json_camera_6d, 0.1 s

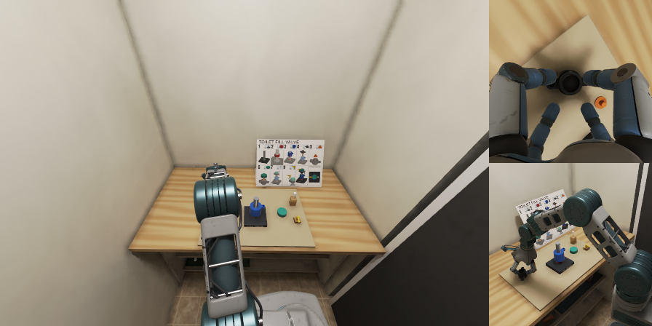R -131 185 880, -8 51 86, 99 -7 13, 58, tips 0 -40 156, 38 0 156, 0 37 156, -38 0 156. Base. Camera 755, 0 -80 -60
{"arm": {"position": [-0.131, 0.185, 0.880], "rotation": [-0.125, -0.858, 0.498, 0.989, -0.066, 0.134], "gripper": 0.058, "thumb": [0.000, -0.040, 0.156], "index": [0.038, 0.000, 0.156], "middle": [0.000, 0.037, 0.156], "ring": [-0.038, 0.000, 0.156]}, "base": [0.000, 0.000, 0.000]}

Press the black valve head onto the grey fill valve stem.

{"arm": {"position": [-0.133, 0.188, 0.897], "rotation": [-0.130, -0.736, 0.664, 0.991, -0.071, 0.115], "gripper": 0.069, "thumb": [0.000, -0.044, 0.157], "index": [0.044, 0.000, 0.158], "middle": [0.000, 0.044, 0.158], "ring": [-0.044, 0.000, 0.158]}, "base": [0.000, 0.000, 0.000]}
